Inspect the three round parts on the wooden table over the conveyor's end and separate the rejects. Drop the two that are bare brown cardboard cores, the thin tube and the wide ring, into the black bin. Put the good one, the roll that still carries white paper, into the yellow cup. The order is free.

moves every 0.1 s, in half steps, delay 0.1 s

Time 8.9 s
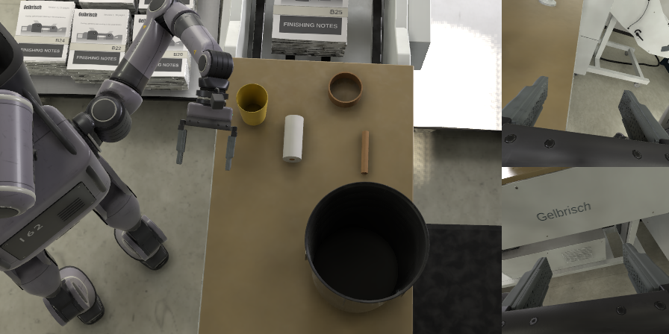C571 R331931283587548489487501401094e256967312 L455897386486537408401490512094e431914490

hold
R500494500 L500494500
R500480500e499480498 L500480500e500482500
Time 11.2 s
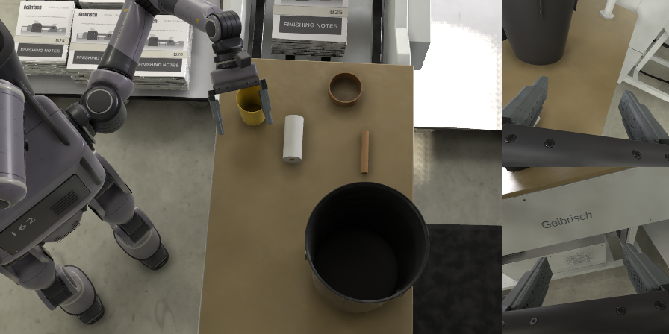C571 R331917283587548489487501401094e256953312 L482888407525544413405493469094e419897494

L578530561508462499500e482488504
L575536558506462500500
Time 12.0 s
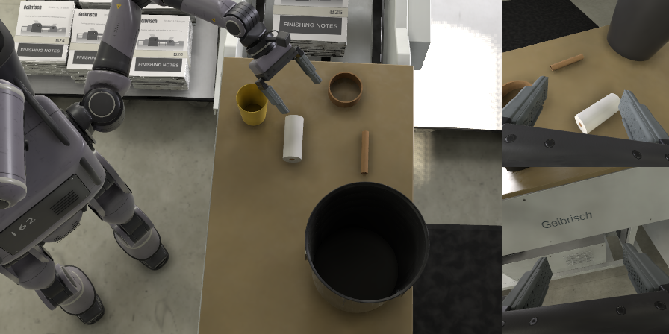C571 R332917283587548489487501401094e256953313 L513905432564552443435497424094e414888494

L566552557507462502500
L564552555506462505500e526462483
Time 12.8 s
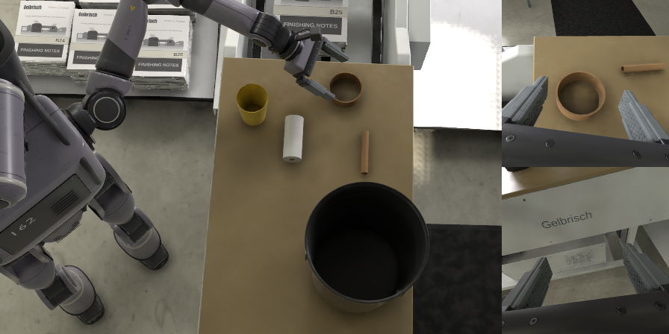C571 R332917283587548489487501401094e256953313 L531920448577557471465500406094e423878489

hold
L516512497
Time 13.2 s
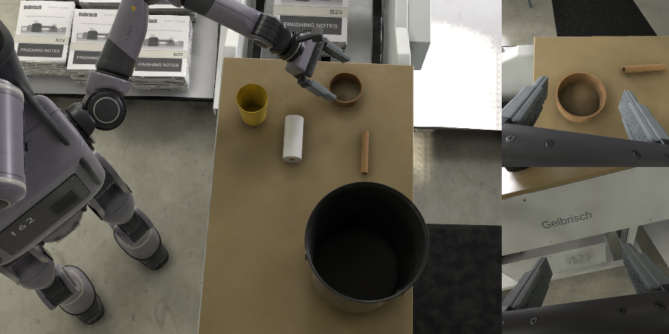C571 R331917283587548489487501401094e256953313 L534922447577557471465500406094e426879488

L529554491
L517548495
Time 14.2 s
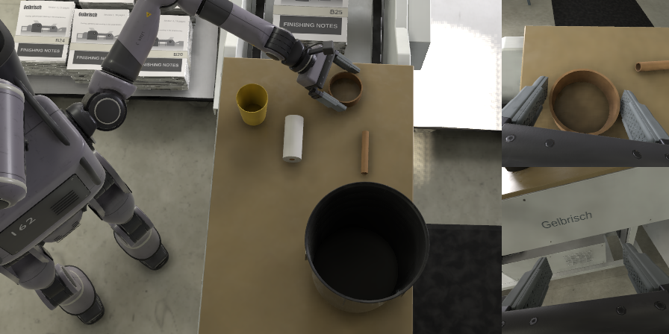C571 R332917283587548489487501401094e256953313 L539933446577557471465500406088e432881486

L500500500500500500494
hold
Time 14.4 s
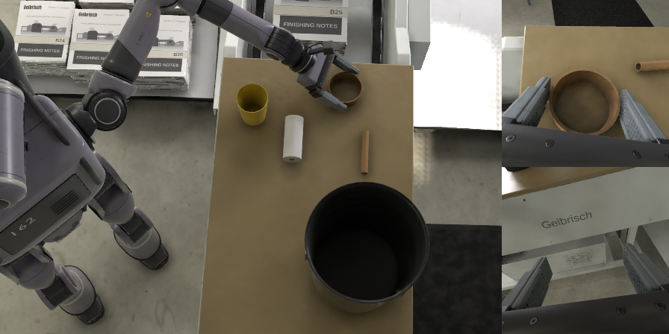C571 R332917283587548489487501401094e256953313 L539933446577557471465500406082e432881486

L500500500500500500494
hold
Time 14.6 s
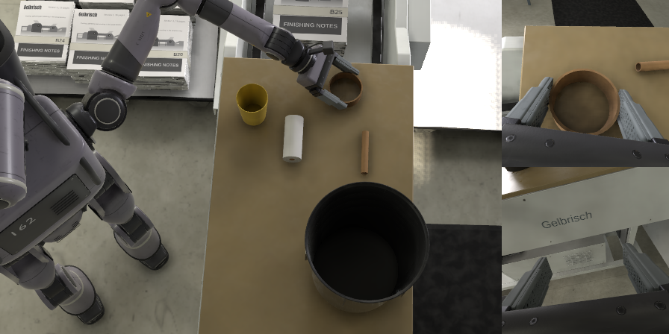C571 R332917283587548489487501401094e256953313 L539933446577557471465500406080e432881486

L500498500
L500482500500500500494
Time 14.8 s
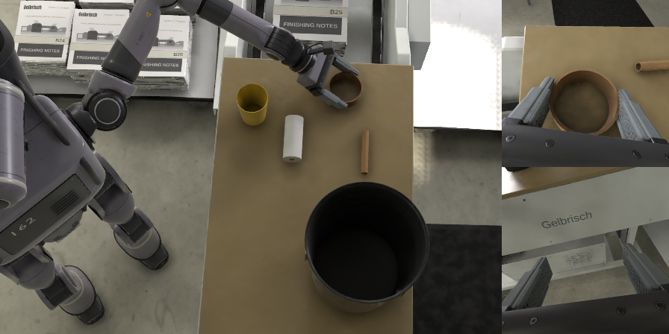C571 R332917283587548489487501401094e256953313 L539933446577557471465500406079e432881486

L498462501
L491440499
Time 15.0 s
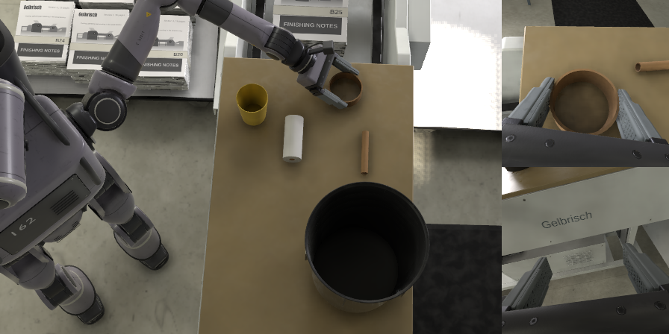C571 R332917283587548489487501401094e256953313 L539930446577557471465500406079e431881486

L486428496499500498504
L484434497
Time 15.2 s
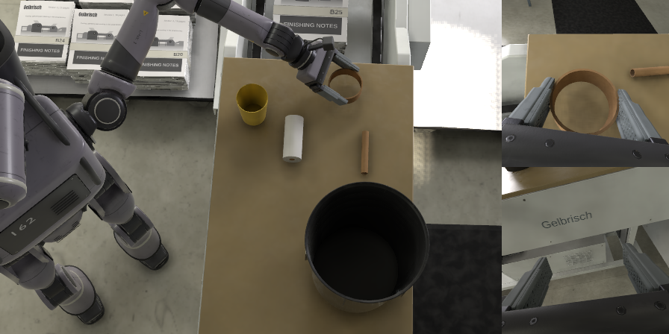C571 R332917283587548489487501401094e256953313 L538924446577557471465500406078e429879487

L485452499
L491474499
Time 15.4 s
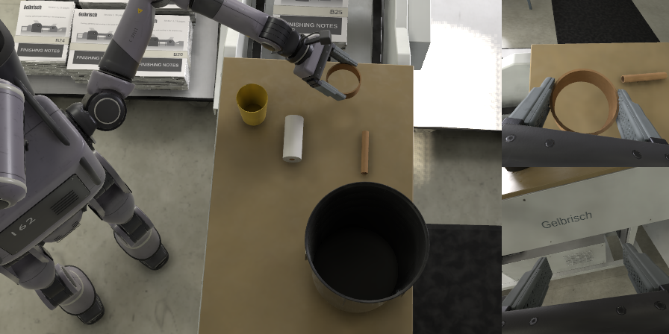C571 R331917283587548489487501401094e256953313 L536917445577557471465500406078e427878487

hold
hold
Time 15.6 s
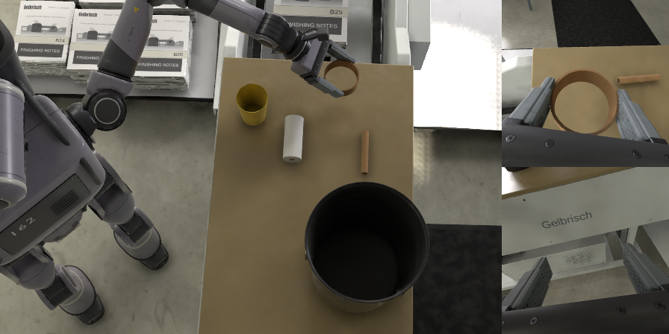C571 R331917283587548489487501401094e256953313 L535915445577557471465500406078e426877487

hold
L501480497
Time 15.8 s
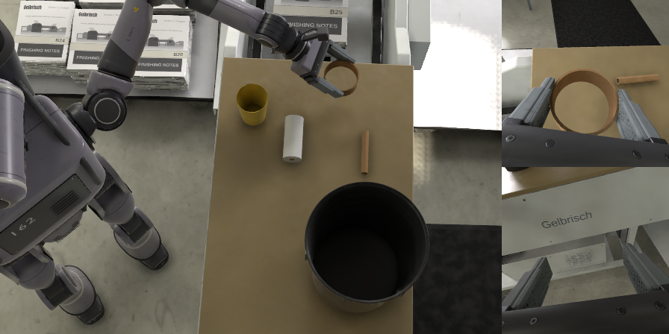C571 R332917283587548489487501401094e256953313 L535915445577557471465500406078e426877487

L500458494500504500500
L500430485500508500500e504510501
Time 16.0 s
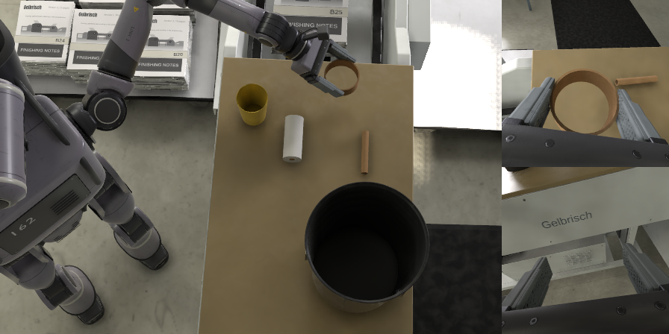C571 R332917283587548489487501401094e256953313 L535911445577557471464500407078e426877487

L501410477500510500500
L502400468500512500500
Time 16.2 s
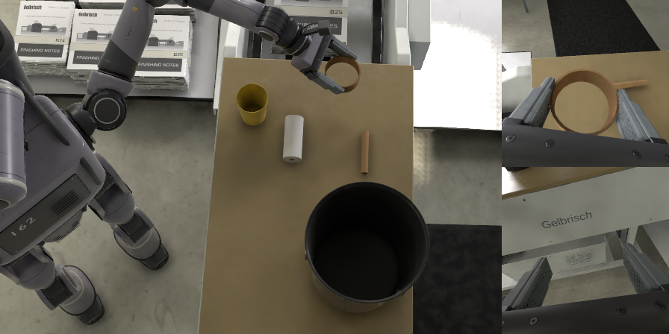C571 R332917283587548489487501401094e256953312 L535902442576557468461500408078e427878487

L502396460499512498500
L500402448499512498500
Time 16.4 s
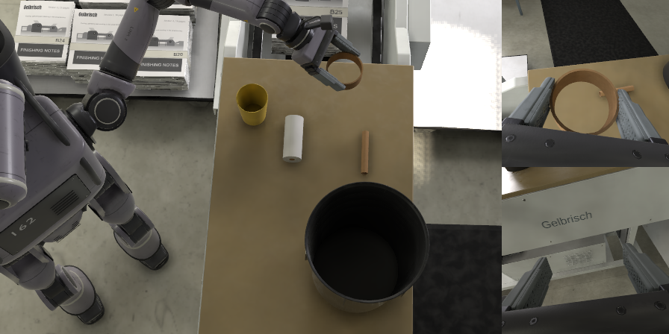C571 R332917283587548489487501401094e256953312 L535891438574557464457500410078e430878485

L501406439499512498500
L502414428497514499500
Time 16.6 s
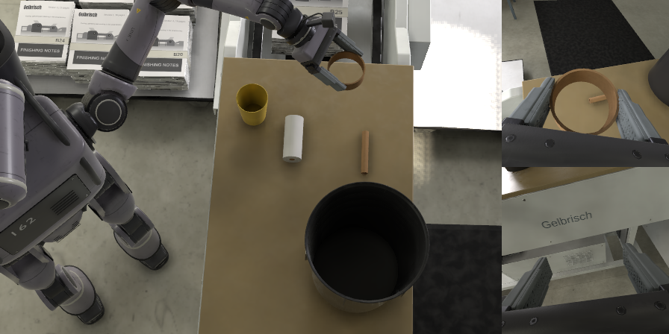C571 R331917283587548489487501401094e256953312 L535881432573556461453500412078e435876482

L504422419497514499500
L504432413499512498500
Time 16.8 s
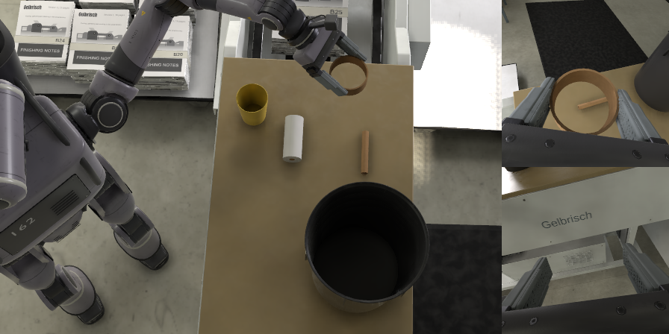C571 R332917283587548489487501401094e256953312 L536873424571556457448500415078e439874477

L501438405499512498500
L501448399497512499500
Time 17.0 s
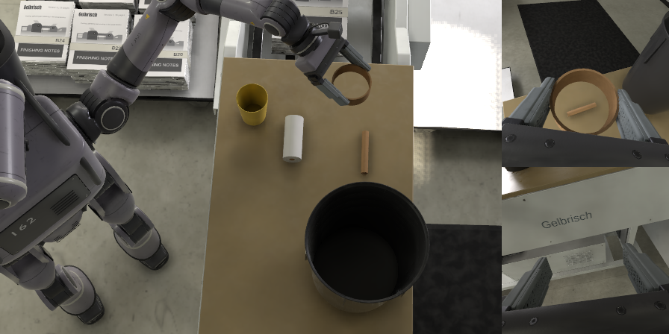C571 R332917283587548489487501401094e256953312 L536867414569556454445500417078e443868472

L502458394497514499500
L503466390499514496500
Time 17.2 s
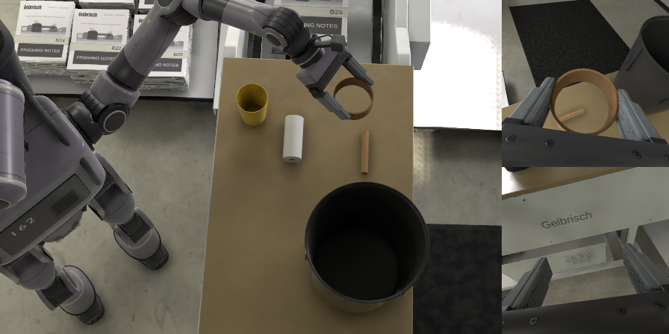C571 R331917283587548489487501401094e256953312 L536862403566556451441500419078e445863465

L502472388499514496500
L502478388497514499500
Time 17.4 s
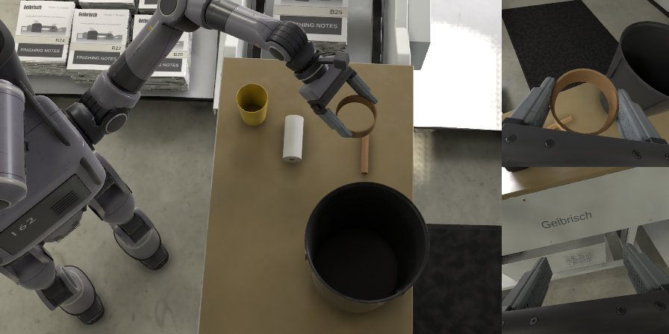C571 R332917283587548489487501401094e256953312 L536860391564556448437500423078e447859458

L502482388497512499500
L502486388497512497500
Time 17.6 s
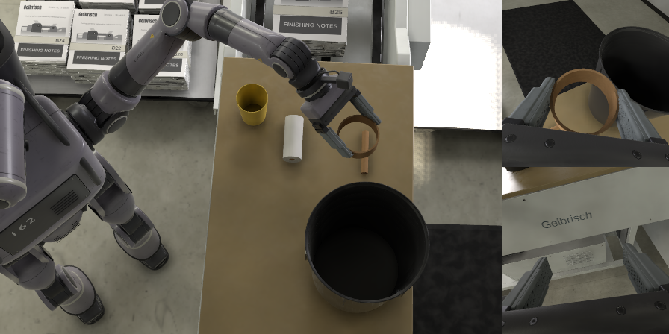C571 R332917283587548489487501401094e256953312 L537858379562555444433500426078e449856450

L502490386499514496500
L502494388499514498500
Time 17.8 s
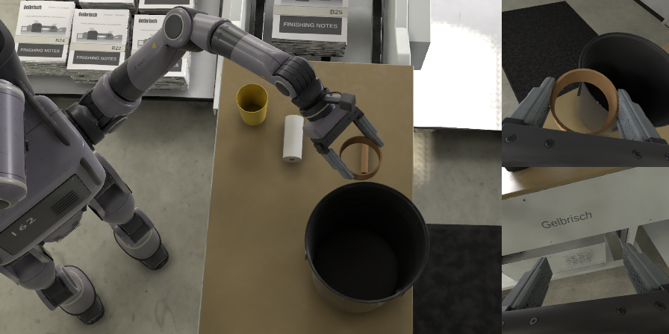C571 R331917283587548489487501401094e256953312 L537857367560555441430500429078e451854441

L502498388499512498500
L503500392497512499500
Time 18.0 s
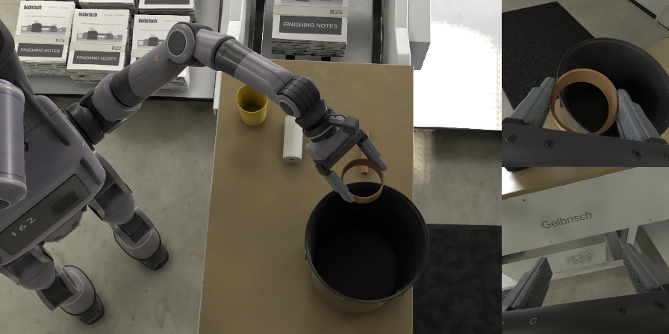C571 R332917283587548489487501401094e256953312 L537857355557555438426500432078e453853431

L503502396497512499500
L503502417499508498500
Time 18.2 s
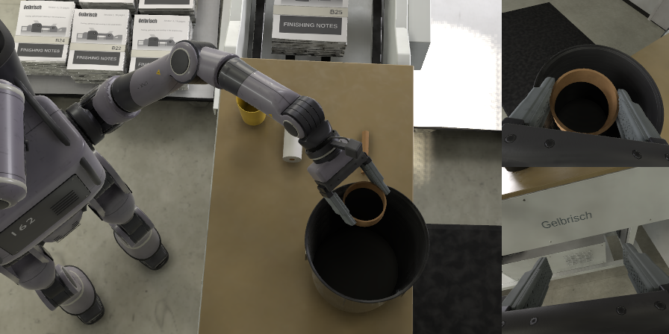C571 R332917283587548489487501401094e256953312 L537857344554554435423500436078e455855421

L503502442499506498500
L500500473
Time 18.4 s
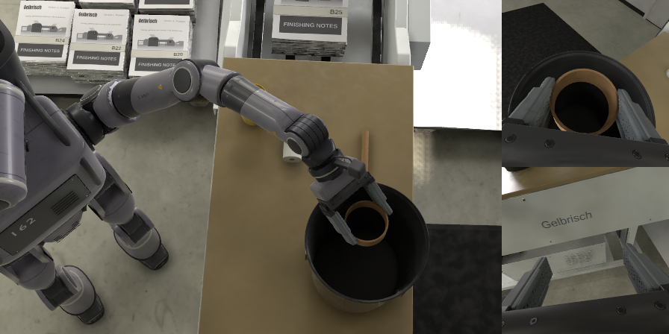C571 R332917283587548489487501401094e256953312 L537857337553554434422500437078e456856414

L499500492
hold
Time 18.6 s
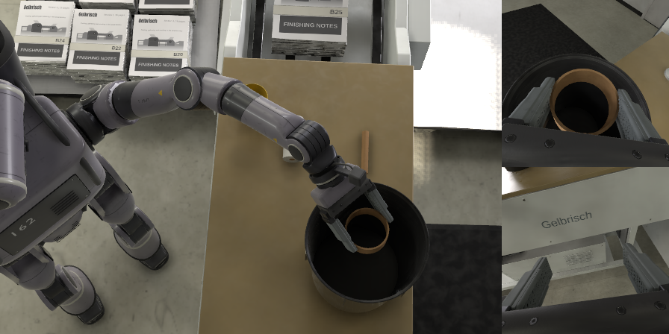C571 R332917283587548489487501401094e256953312 L537857336553553434422500438078e456856413

hold
L500500500500500500516
hold
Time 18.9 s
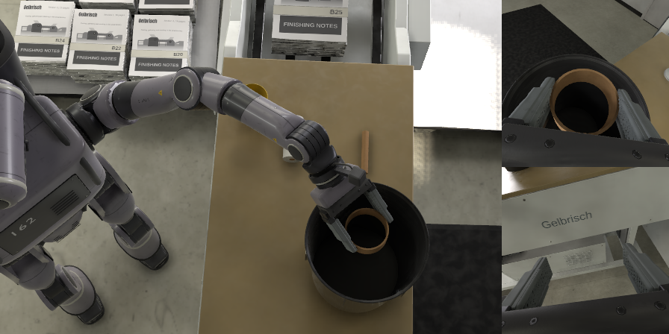C571 R331917283587548489487501401094e256953312 L537857336553553434422500438078e456856413

hold
hold
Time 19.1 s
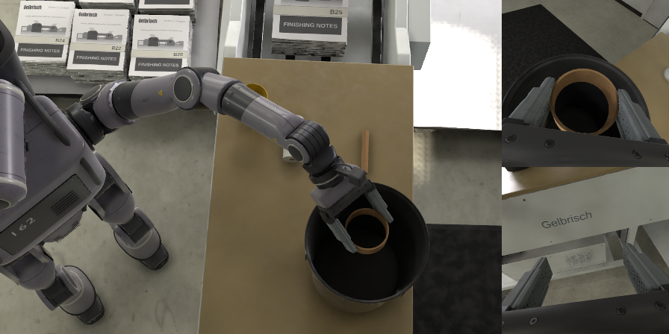C571 R332917283587548489487501401094e256953312 L537857336553553434422500438094e456856413

hold
hold
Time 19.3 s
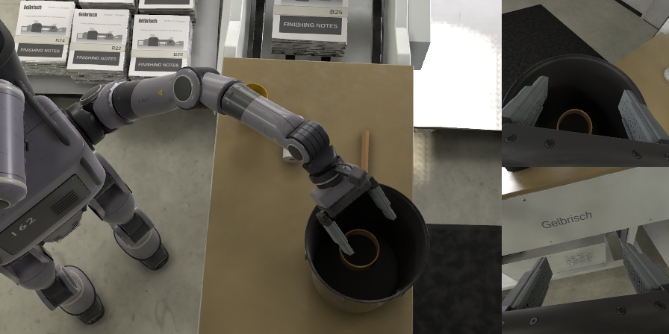C571 R332917283587548489487501401094e256953312 L537857336553553434422500438094e456856413

L502500520501500502461
L505498542501502502500
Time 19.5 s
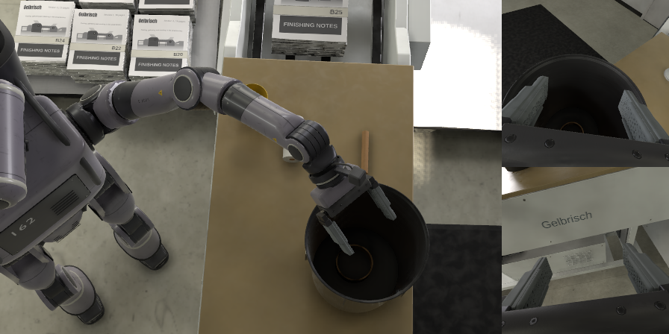C571 R332917283587548489487501401094e256953312 L537857337553554434422500438094e456856414

L510496572503504501500
L513498593503506501500e510510564
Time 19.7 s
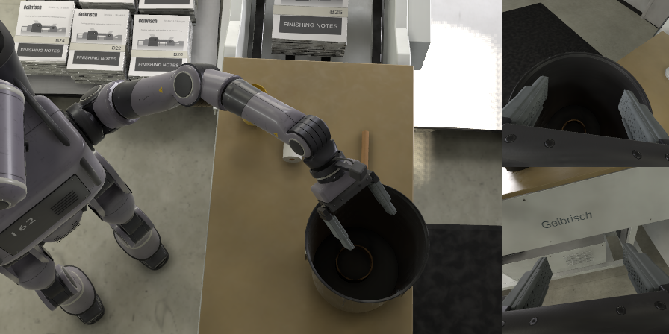C571 R332917283587548489487501401094e256953312 L538857342552554434421500439094e456856419

L512504603503508503500e512516570
L513510607503508503500
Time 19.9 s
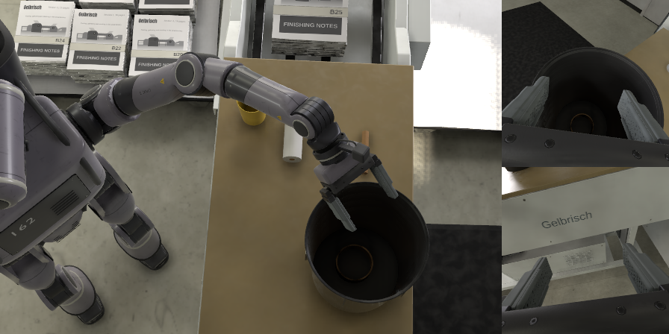C571 R331917283587548489487501401094e256953312 L539857353550555433420500440062e457858427

L512516605505508503500
L511526606506508505500
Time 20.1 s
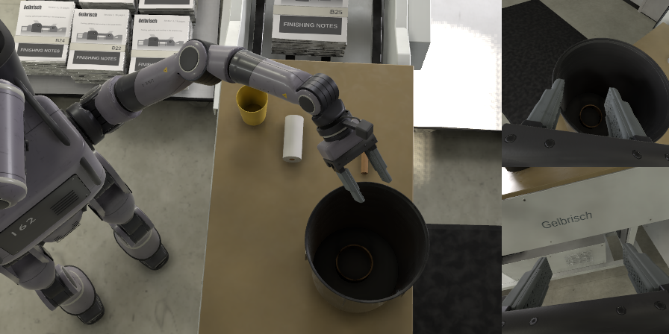C571 R332917283587548489487501401094e256953312 L541858364547556432418500443055e458860433

L512536603506508505500
L513548601505508503500
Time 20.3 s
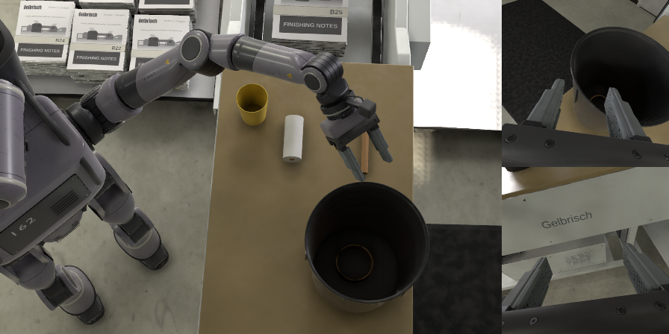C571 R331917283587548489487501401094e256953312 L542861375545558432416500445055e458862439

L512560591505506503500
L509572581503506503500
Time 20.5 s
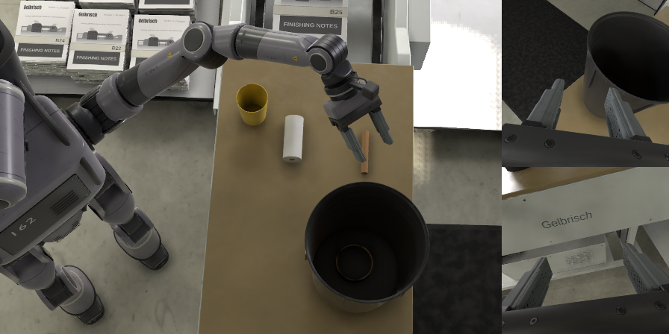C571 R332917283587548489487501401094e256953312 L543866385542560432415500447055e459866446

L505582570503508503500
L505592563505508503500
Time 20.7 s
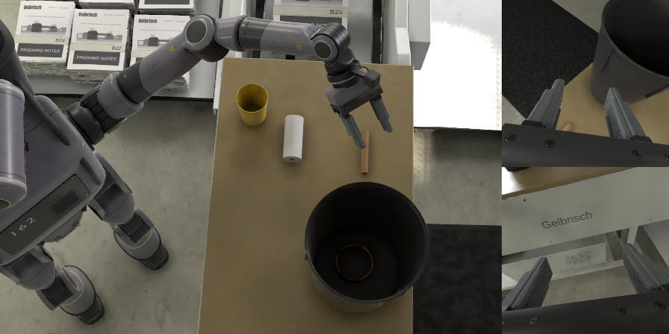C571 R331917283587548489487501401094e256953312 L544874393540561431414500449055e459871452

L506598553505508503500
L503602541505508503500
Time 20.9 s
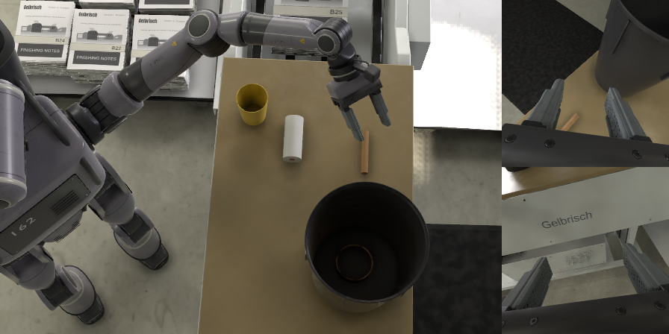C571 R332917283587548489487501401094e256953312 L545884400538562431412500452055e459877456

L502606533505508503500
L500606527503508503500
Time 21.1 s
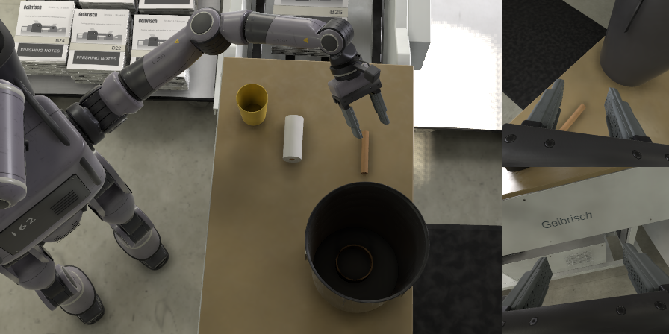C571 R332917283587548489487501401094e256953312 L545895404535564431411500455055e459883460

L500608521505508503500
L500602515505506503500
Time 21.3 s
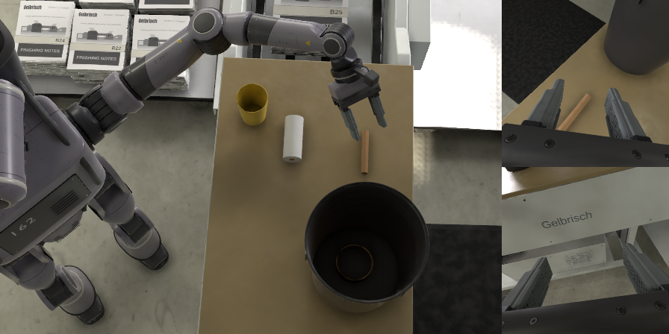C571 R332917283587548489487501401094e256953312 L545906407533565431410500457055e459888462

L499580511503504501500
L498558507503504501500
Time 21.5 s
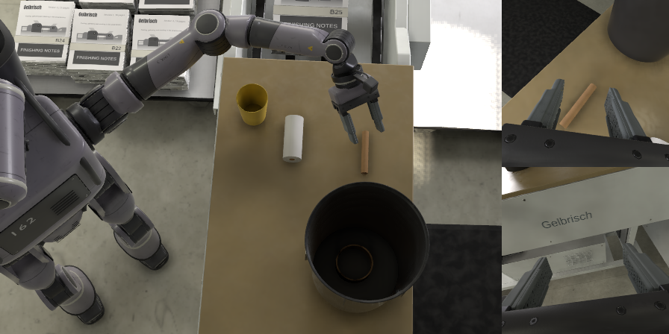C571 R332917283587548489487501401094e256953312 L546916408531566432409500459055e459892463

L499528503
L500508500500500500500
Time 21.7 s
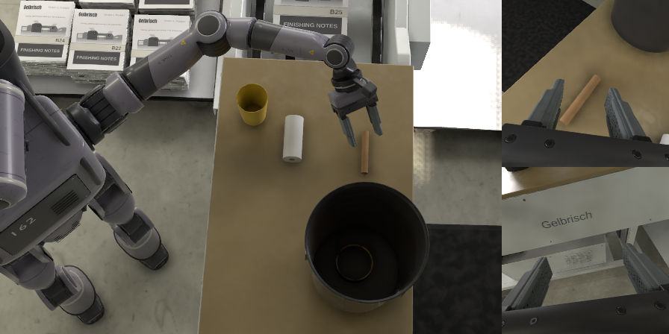C571 R332917283587548489487501401094e256953312 L545921408529567432408500460055e459893463

hold
hold
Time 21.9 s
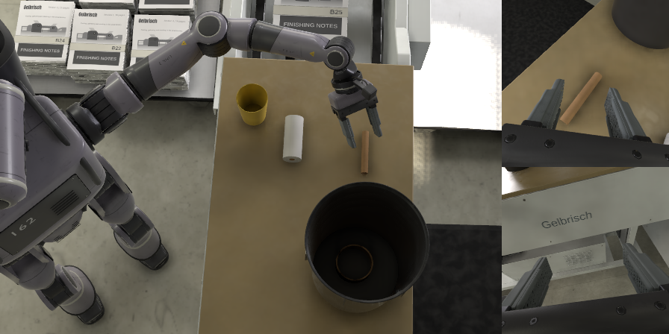C571 R332917283587548489487501401094e256953312 L545922408530567432408500460055e459893464

L503512489
L505526477500498500500
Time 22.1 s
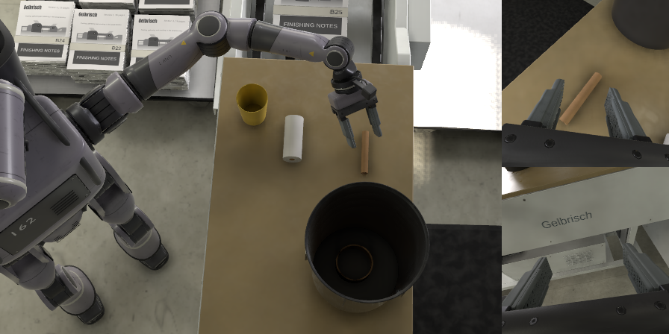C571 R332917283587548489487501401094e256953312 L545922408530566431408500460055e460893463

L507542477
L507548483
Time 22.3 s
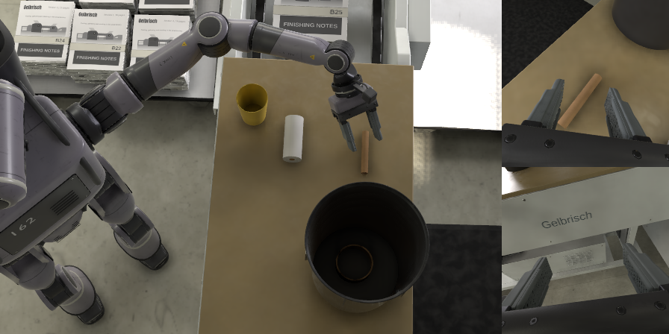C571 R332917283587548489487501401094e256953312 L546925405530567432409500459055e460892462

L507544489
L504532492
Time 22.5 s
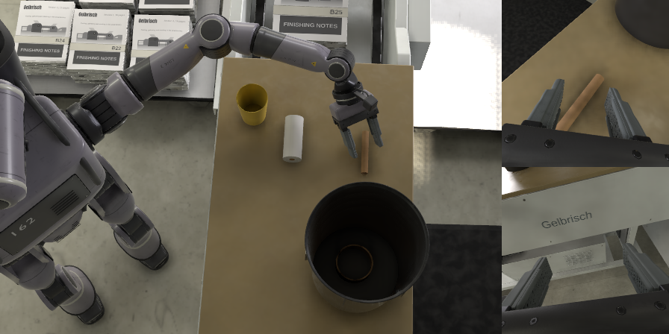C571 R332917283587548489487501401094e256953312 L547931404530567432409500459055e461893461

L501516497
L500506500
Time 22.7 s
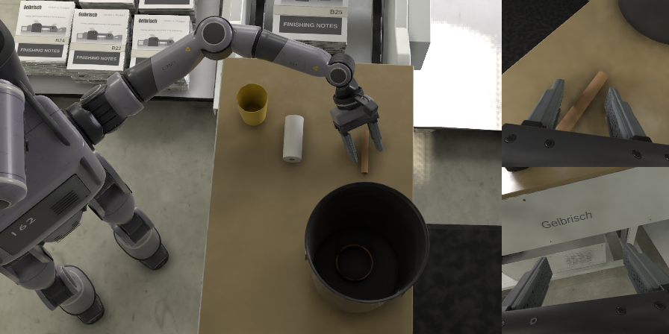C571 R332917283587548489487501401094e256953312 L547933403530566432409500459055e461893461

hold
L500500500500500500494
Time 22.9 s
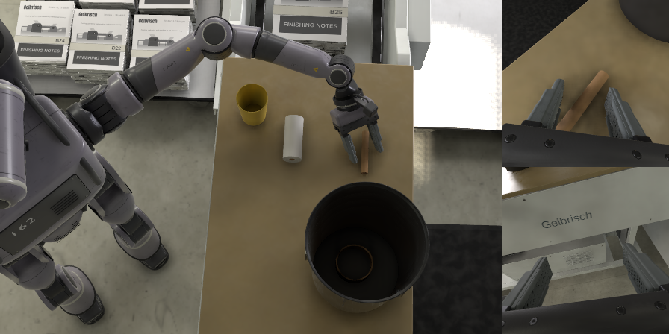C571 R331917283587548489487501401094e256953312 L547934403530567432409500459055e461893460

hold
hold
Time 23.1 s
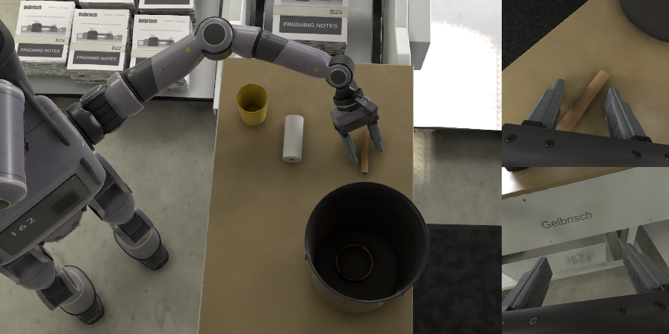C571 R332917283587548489487501401094e256953312 L547934403530566432409500459055e461893461

hold
L500500500500500500494
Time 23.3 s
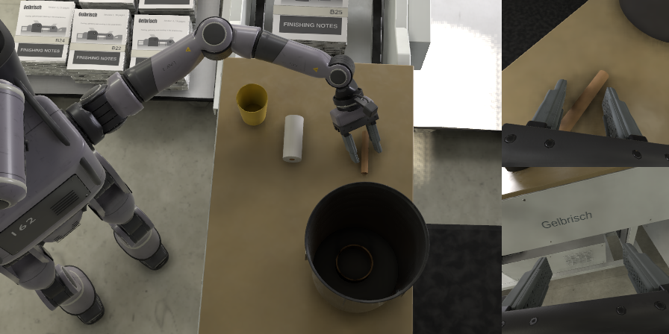C571 R332917283587548489487501401094e256953312 L547934403530566432409500459049e461893461

hold
L500500500500500500494
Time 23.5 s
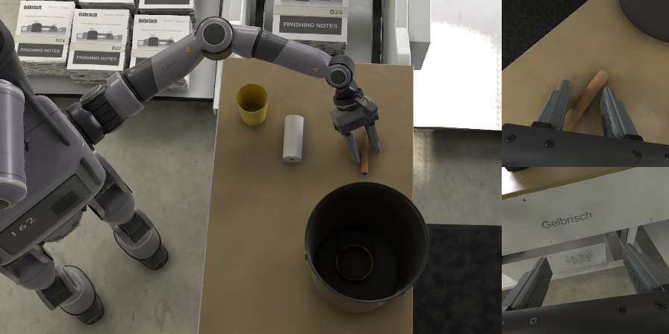C571 R332917283587548489487501401094e256953312 L547934403530566432409500459043e461893461

hold
L500500500500500500494
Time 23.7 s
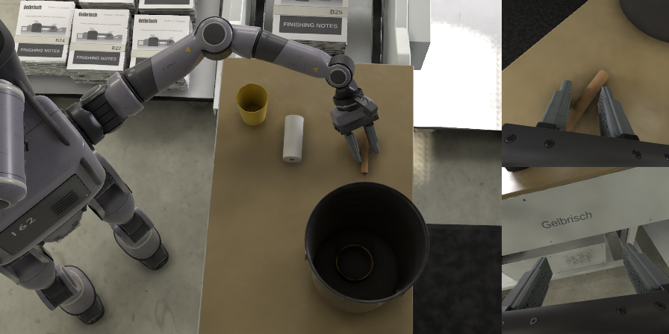C571 R332917283587548489487501401094e256953312 L547934403530566432409500459037e461893461

hold
L500500500500500500494
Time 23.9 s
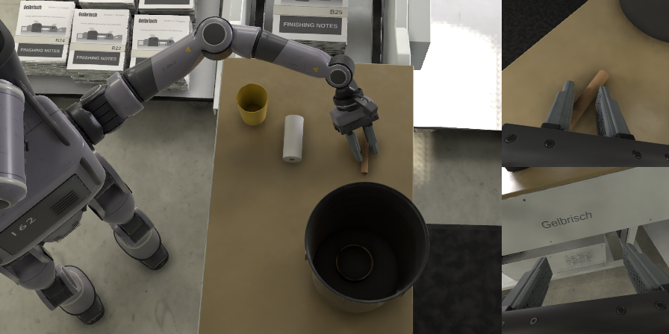C571 R332917283587548489487501401094e256953312 L547934403530566432409500459031e461893461

hold
L500500500500500500494
